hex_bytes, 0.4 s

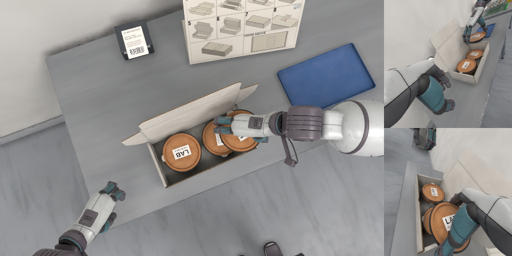R 158 933 152, -2 100 1, -97 -2 25, 119, tips 21 -17 149, 30 136 150, 6 135 151. L -225 886 -73, 10 99 4, -27 7 -96, 37, tips 21 -29 153, 30 -87 155, 6 -87 154. Base. Camera 1079, 0 98 18, 100 0 0

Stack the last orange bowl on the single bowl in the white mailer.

88A9E6A0A7F97E97D40328008008007F6813802800800800800800800800800800AFB800800800800800800800800800800800800
